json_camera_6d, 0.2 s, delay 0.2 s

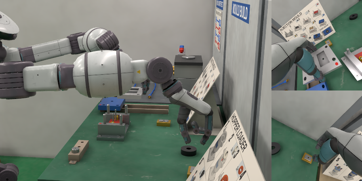R 190 153 1214, 1 97 25, 98 4 -21, 13, tips 21 34 153, 23 82 155, 9 54 93. L -18 -3 1795, 1 97 25, -99 -3 13, 105, tips 21 6 154, 33 -119 155, 9 -119 155. Camera 1381, -1 -97 -25
{"right": {"position": [0.190, 0.153, 1.214], "rotation": [0.219, -0.244, 0.945, 0.976, 0.044, -0.215], "gripper": 0.013, "thumb": [0.021, 0.034, 0.153], "index": [0.023, 0.082, 0.155], "middle": [0.009, 0.054, 0.093]}, "left": {"position": [-0.018, -0.003, 1.795], "rotation": [-0.131, 0.249, -0.960, -0.991, -0.026, 0.128], "gripper": 0.105, "thumb": [0.021, 0.006, 0.154], "index": [0.033, -0.119, 0.155], "middle": [0.009, -0.119, 0.155]}}

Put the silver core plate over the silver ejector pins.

{"right": {"position": [0.189, 0.152, 1.213], "rotation": [0.218, -0.246, 0.944, 0.976, 0.044, -0.214], "gripper": 0.013, "thumb": [0.021, 0.034, 0.153], "index": [0.023, 0.082, 0.155], "middle": [0.009, 0.054, 0.093]}, "left": {"position": [-0.051, 0.014, 1.706], "rotation": [-0.132, 0.249, -0.959, -0.991, -0.027, 0.129], "gripper": 0.090, "thumb": [0.022, -0.025, 0.157], "index": [0.032, -0.104, 0.157], "middle": [0.009, -0.102, 0.154]}}
